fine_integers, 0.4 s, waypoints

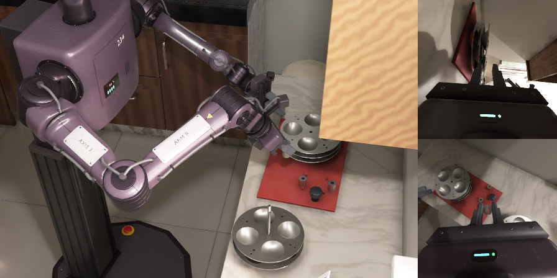R 578 64 225, 43 45 -78, 72 -69 1, 19. L 458 367 68, 89 -46 -5, 4 -2 100, 23. Base. Camera 931 -1078 1387, -33 65 -69, 91 41 -4
57829,6437,22454,-25235,-10852,-8858,1946,45753,36747,6815,14411,8767,8345,2271,0,0,0

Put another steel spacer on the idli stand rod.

58931,-9145,21610,-27856,-5408,-10101,948,45757,36760,6811,14407,8774,8343,2271,-1,7,2
